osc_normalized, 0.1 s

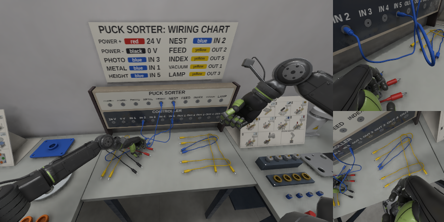R 351 -298 330, -4 87 -49, 37 -44 -82, 14, tips 17 27 106, 17 67 108, 7 43 74, -10 40 66, -21 40 59. L 527 -19 28, -32 -42 -85, -79 61 -1, 14, tips 18 -27 107, 17 -67 108, 6 -44 74, -10 -40 67, -22 -39 60. Base. Head -17 36. Camera 107 -28 605, 77 -24 -59, -29 -96 0

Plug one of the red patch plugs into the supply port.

[0.000, 0.000, 0.000, 0.000, 0.000, 0.000, 0.71, 0.000, 0.000, 0.000, 0.000, 0.000, 0.000, 0.000, 0.000, 0.000, 0.000, 0.000, 0.000, 0.000, 0.000, 0.000, -0.018, -0.032, -0.045, 0.002, -0.018, -0.011, 0.72, 0.000, 0.000, 0.000, 0.000, 0.000, 0.000, 0.000, 0.000, 0.000, 0.000, 0.000, 0.000, 0.000, 0.000, 0.000, 0.000, 0.000, 0.000, 0.000, 0.000]
